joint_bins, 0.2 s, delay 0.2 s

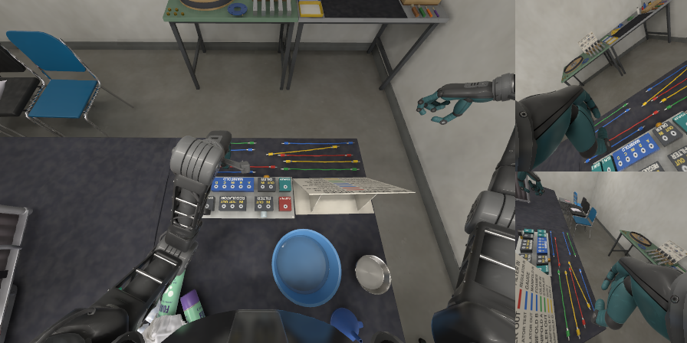R joints 61 49 -15 43 77 -101 -60, 581 -547 437, -14 13 -98, 69 73 0, 11, tips 17 28 107, 18 65 108, 6 43 75, -10 40 66. L joints 20 1 -27 131 -7 -115 23, 450 91 419, 0 0 -100, -100 0 0, 11, tips 18 -28 106, 18 -65 107, 6 -43 75, -10 -41 66. Torso joints 507. Base. Head 0 69. Camera 216 0 895, 36 0 -93, 0 -100 0

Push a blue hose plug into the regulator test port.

129 128 128 127 128 128 128 29 128 128 128 128 128 128 128 128 128 128 128 128 128 128 128 128 128 128 128 30 128 128 128 128 128 128 128 128 128 128 128 128 128 131 128 139 128 128
